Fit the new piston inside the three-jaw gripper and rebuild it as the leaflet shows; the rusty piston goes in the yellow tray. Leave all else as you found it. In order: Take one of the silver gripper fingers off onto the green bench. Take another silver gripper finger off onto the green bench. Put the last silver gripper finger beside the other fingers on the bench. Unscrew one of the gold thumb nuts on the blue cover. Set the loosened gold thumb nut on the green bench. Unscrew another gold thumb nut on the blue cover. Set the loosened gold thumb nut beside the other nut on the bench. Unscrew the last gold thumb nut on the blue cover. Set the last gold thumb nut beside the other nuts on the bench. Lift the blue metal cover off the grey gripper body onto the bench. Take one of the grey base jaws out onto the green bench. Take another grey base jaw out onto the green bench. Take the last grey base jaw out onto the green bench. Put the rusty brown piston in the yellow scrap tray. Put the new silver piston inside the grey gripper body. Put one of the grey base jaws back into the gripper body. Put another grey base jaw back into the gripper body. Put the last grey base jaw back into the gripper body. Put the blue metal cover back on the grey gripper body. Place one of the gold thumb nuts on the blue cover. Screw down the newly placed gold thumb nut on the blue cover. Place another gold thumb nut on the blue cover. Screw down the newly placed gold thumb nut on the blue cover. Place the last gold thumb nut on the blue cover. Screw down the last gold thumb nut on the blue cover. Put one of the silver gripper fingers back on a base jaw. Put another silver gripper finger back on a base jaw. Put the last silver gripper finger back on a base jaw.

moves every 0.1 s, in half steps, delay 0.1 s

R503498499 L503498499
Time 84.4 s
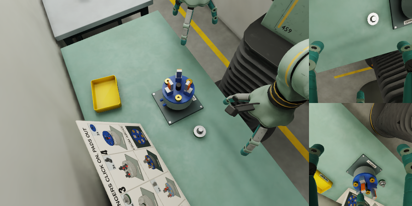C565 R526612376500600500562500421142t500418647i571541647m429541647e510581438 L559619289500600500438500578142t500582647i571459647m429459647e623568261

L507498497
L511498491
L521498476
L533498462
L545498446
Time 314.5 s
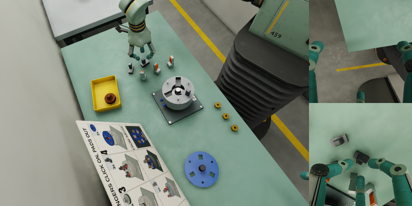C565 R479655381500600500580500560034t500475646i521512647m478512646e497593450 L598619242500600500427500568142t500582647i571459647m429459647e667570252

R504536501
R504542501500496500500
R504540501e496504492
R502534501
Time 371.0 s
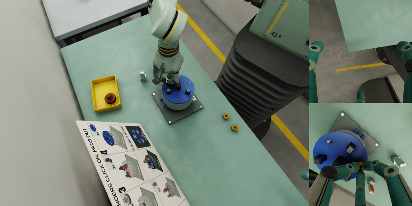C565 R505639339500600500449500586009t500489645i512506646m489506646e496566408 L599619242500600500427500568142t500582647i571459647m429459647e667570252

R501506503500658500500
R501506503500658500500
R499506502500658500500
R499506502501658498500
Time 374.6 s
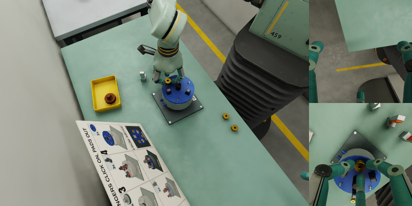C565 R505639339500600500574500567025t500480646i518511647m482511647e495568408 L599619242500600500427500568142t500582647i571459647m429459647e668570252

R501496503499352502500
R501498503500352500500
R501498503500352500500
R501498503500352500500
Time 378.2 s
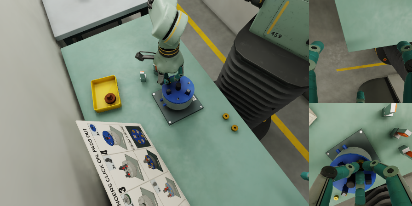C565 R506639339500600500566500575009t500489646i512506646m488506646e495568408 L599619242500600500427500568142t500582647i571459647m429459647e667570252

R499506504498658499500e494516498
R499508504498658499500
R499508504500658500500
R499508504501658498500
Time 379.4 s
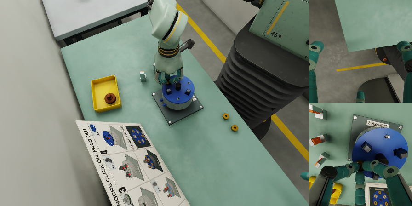C565 R505639339499600500510500400009t500489646i512506646m488506647e493573408 L599619242500600500427500568142t500582647i571459647m429459647e667570252

hold
hold
R502502505500488500500t500507496m513494493
R502498505500468500500t500504498i491496495m509496495
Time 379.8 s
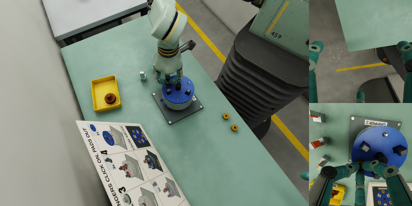C565 R505639339500600500506500400009t500489646i512506646m488506647e493573408 L599619242500600500427500568142t500582647i571459647m429459647e667570252

R502496505500432500500t500496500i499500499m501501498
R500496504500398500500t500492501i505503500m495504500
R500496504500372500500t500490501i506504500m494505500
R501496503500358500500t500494501i507504501
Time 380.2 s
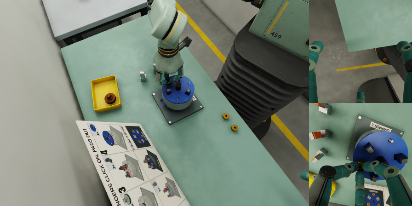C565 R505639339500600500534500406012t500486646i512507646m487506646e493572408 L598619241500600500427500568142t500582647i571459647m429459647e668570252

R501496503500354500500i503502501
R502496501499352502500m499501500e505486491
R502498501499352502500
R502498501499352502500
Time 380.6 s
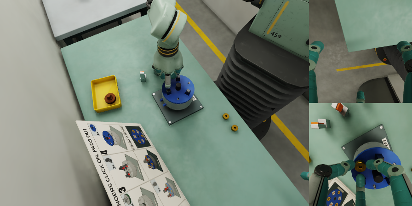C565 R505639339500600500590499456025t500480647i518510647m482510646e494571408 L599619242500600500427500568142t500582647i571459647m429459647e668570252

R501498503500352500500
R501498503500352500500
R501498503500352500500
R502498501499352502500e505488491
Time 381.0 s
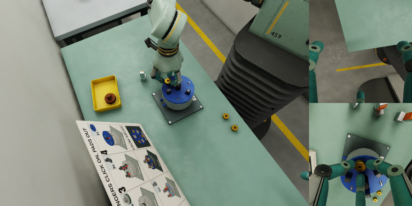C565 R505639339500600500594500533025t500480647i518510647m482510646e494569408 L599619242500600500427500568142t500582647i571459647m429459647e668570252

R502498501499352502500
R501498503499352502500
R501496503500354500500
R501498503500354500500
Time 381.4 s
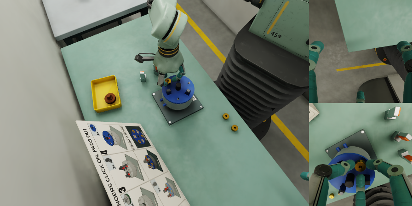C565 R505639339500600500542500591025t500480647i518510647m482510646e495567408 L599619242500600500427500568142t500582647i571459647m429459647e668570252

R501498503500352500500
R501498503500352500500
R501498503500352500500e505490493
R502496501500352500500
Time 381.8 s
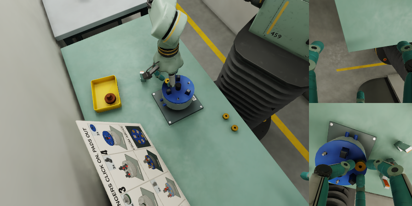C565 R505639339500600500465500594025t500480647i518510647m482510646e495567408 L599619242500600500427500568142t500582647i571459647m429459647e668570252

R502496501500352500500
R501496503500352500500
R501498503500352500500
R501498503500352500500
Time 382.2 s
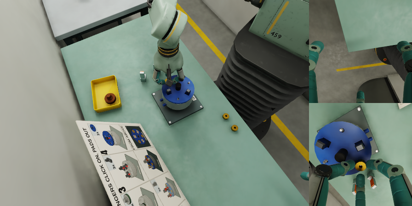C565 R505639339500600500409500540025t500480647i518510647m482510646e496565407 L599619242500600500427500568142t500582647i571459647m429459647e668570252

R501498503500352500500
R502498501500352500500t500504500i496497500m503498500
R502498501500352500500t500505500i495497500m504498500e504492495
R502498501500358500500t500505500i495497500m504498500
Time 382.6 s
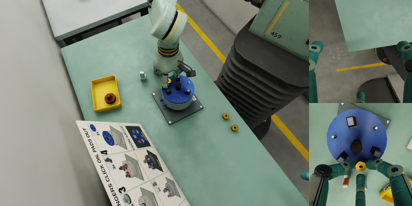C565 R505639339500600500407500463024t500480647i517510647m483510646e496565407 L599619242500600500427500568142t500582647i571459647m429459647e668570252

R501502503500382500500t500505500i496498499m504498500
R499506502500420500500m504498500
R501508503500494500500t500503498i495497497m504497498
R501506503500566500500t500508496i489493494m510494494
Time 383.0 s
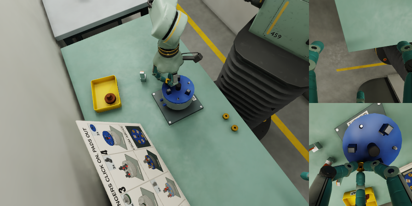C565 R505639339500600500450500413013t500487647i512508647m487508647e497564407 L599619242500600500427500568142t500582647i571459647m429459647e668570252

R500506504500618500500t500512494i483489491m515491491
R500506504500644500500t500511495i483490491m515491491
R500506504500654500500e497508497
R500506504501658498500i483490490
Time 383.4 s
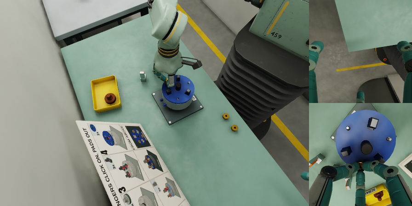C565 R505639338500600499418499442009t500489645i511506646m488507646e496565407 L599619242500600500427500568142t500582647i571459647m429459647e668570252

R502506505501658498500
R502506505501658498500
R502506505501658498500
R502506505501658498500e496510494
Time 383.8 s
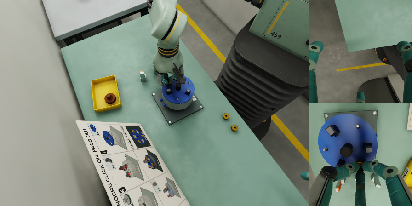C565 R505639339500600499402500521009t500489646i511506646m488507646e496565408 L599619242500600500427500568142t500582647i571459647m429459647e667570252

R503506503501658498500
R503506503501658498500
R503506503501658498500
R503506503501658498500
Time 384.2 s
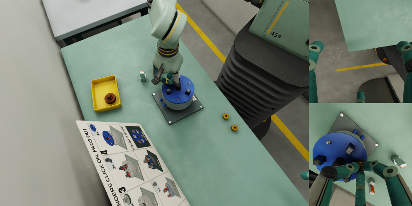C565 R505639339500600499450501587009t500489646i511506646m488507646e496566408 L599619242500600500427500568142t500582647i571459647m429459647e667570252

R503506503501658498500
R501506503501658498500e496512494
R502506501501658498500
R502506501501658498500
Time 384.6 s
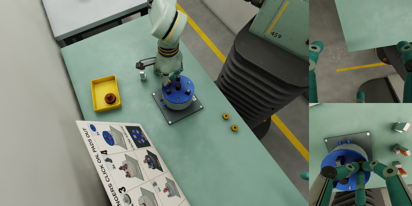C565 R505639339500600499531501595009t500488646i511506646m488507646e495568408 L599619242500600500427500568142t500582647i571459647m429459647e667570252

R502506501501658498500
R501506503500658500500
R501506503500656500500
R499506502500656500500e495514496
